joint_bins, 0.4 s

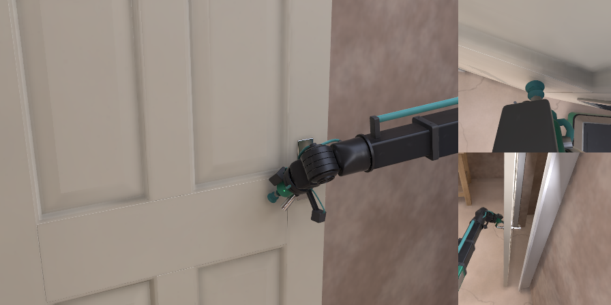R joints 21 83 121 121 -49 -68 60, 727 -399 951, 3 -76 -65, -93 -26 26, 40. Torso joints 659. Camera 1677 679 1586, -57 -74 -34, -79 62 -2

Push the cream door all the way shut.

152 128 131 131 141 164 91 255 128
